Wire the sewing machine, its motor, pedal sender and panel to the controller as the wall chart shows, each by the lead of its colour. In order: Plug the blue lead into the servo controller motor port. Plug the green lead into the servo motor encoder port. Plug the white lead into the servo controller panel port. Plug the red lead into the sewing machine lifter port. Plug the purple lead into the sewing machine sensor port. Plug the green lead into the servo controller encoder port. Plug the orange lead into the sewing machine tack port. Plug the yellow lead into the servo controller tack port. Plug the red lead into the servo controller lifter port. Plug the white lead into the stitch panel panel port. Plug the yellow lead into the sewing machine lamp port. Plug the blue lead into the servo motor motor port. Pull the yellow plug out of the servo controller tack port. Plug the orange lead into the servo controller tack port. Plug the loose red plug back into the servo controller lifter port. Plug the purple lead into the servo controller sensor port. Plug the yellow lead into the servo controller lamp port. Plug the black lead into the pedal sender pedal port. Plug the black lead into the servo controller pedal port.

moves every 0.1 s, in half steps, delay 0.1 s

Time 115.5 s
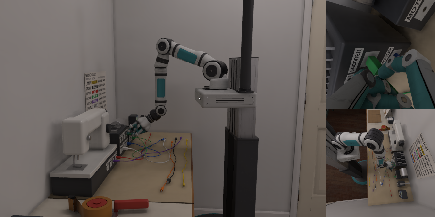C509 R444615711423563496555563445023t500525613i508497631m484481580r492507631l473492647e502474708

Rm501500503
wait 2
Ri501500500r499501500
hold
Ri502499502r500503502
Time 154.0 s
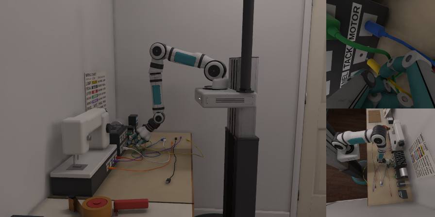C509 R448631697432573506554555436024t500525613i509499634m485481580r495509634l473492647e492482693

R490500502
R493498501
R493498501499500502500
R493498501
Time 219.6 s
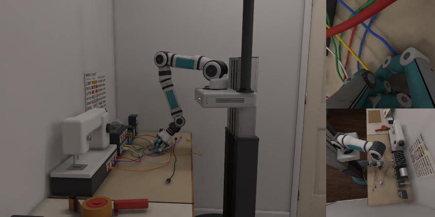C509 R481638694433574493566554448022t500525612i505495625m484481580r494503626l473491646e499494714

Ri514499510r494513510
Ri515498510r493514509
Ri515496508r491513508
Ri515496507r491513507
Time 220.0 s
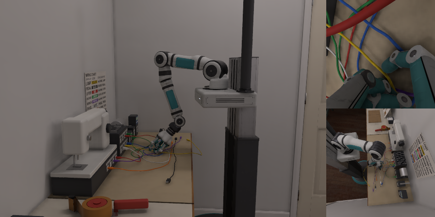C509 R481638694433574493566554448031t500525613i520493637m484481580r487518638l473491646e499494714

Ri513496506r492511506
Ri510497505r494509505
Ri512498505r494512505
Ri515498505r494516505
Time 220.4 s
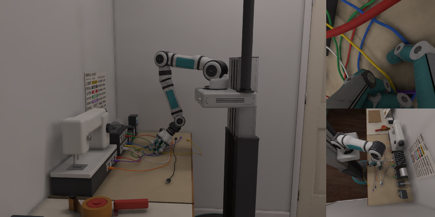C509 R481638694433574493566554448036t500525613i528489641m484481580r481523642l473491646e499494714

Ri518499504r494518504
Ri519501504r496519504
Ri518503504r498520504
R502504501501502498500i502503501m501500504r502503501
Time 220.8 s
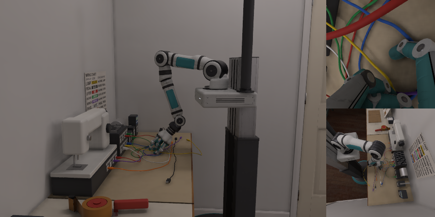C509 R481637694433574493565555448041t500525613i534487643m484481580r478528643l473491646e499493714

R505492504501506498500i499504500r503501500
R509476509500510500500i499504500m501500504r504500500
R515464524500520500500i499502501m501500504r503500501
R523464537500528500500i499499501m501500504r500499501
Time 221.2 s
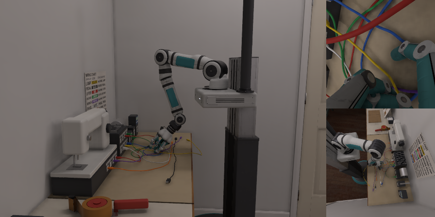C509 R482634696433574497563554444040t500525612i534491643m484481579r481529644l473491646e499491714

R527472547500534500500i500498501r498500501
R529478553500538500500i501498501
R529484553500540500500r498501501
R530486551502540501500i502499501
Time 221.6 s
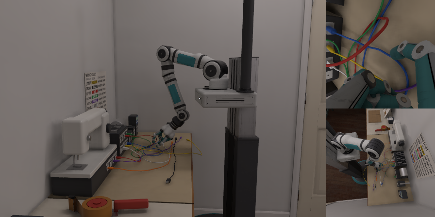C509 R489628708435574516544554428041t500525612i534489645m484481578r479529645l473491646e503485717

R531488549502540501500m501500504r499501501
R529488548500540500500r499501501
R529488548500540500500i501499501m501500504r499501501
R530490546500538500500r499501501
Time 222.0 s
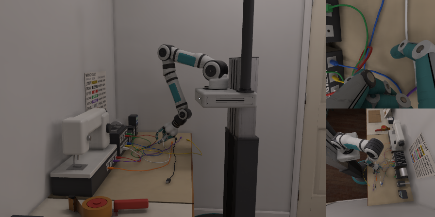C509 R495626719442574534521554418042t500525612i536488646m484481578r478530646l473491646e504483717

R528490545501538498500i501500501m501500504
R526490545501540498500
R524492544502540501500
R527496543502540501500
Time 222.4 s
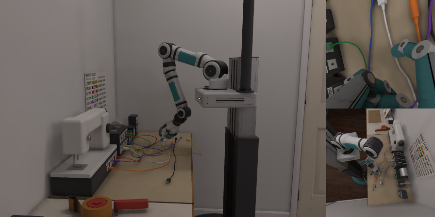C509 R500624728453575547501554416043t500525611i537488647m484481578r477531647l473491646e505481717

R528496545501540498500
R527494547501540498500
R527494547500540500500m501500504
R528496545500540500500
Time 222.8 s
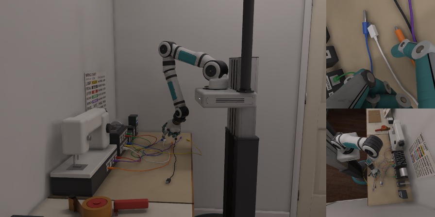C509 R506623738468574559476554419043t500525612i537488647m484481577r477531647l473491646e505479716

R529494548500540500500
R531494549501540498500
R533496552501540498500
R534498555500538500500
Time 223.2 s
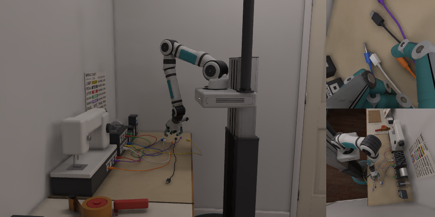C509 R513623749487575565454554429043t500526611i537488647m484481578r477531647l473491646e508476718

R536498562500538500500
R540498568501536498500
R543504574501524498500
R546510578500510500500m501500504
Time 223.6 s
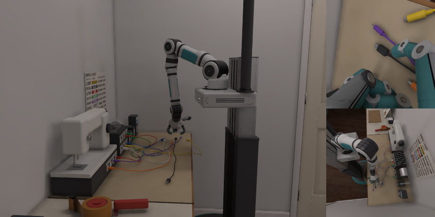C509 R523623764505575566437554444043t500526612i537488647m484481577r477531647l473491646e516475726

R540518566
R531526549
R517528525
R507524510
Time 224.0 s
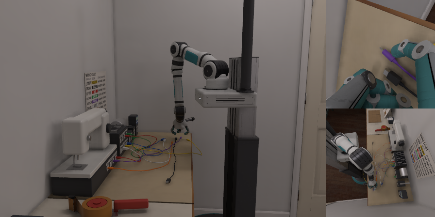C509 R529628776506575566436554445043t500526611i537488647m485481578r477531647l473491646e525480736

R503514499
hold
hold
hold
hold
